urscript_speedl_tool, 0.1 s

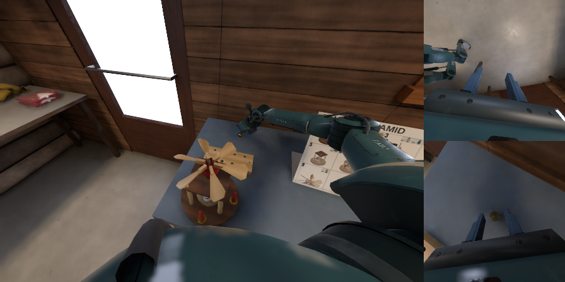R 165 511 614, -23 87 44, 89 0 46, 42. L -543 263 36, 1 100 0, -73 0 68, 51. Base. Head -20 43. Camera 548, 0 69 73, 100 0 0

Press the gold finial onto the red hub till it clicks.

speedl(in_tool([-0.006, -0.004, 0.014, 0.00, 0.00, 0.00]), a=5) # right
rq_move(157) # right
speedl(in_tool([0.000, 0.000, 0.000, 0.00, 0.00, 0.00]), a=5) # left
rq_move(138) # left
set_base([0.000, 0.000, 0.00])
set_head([0.00, 0.00])
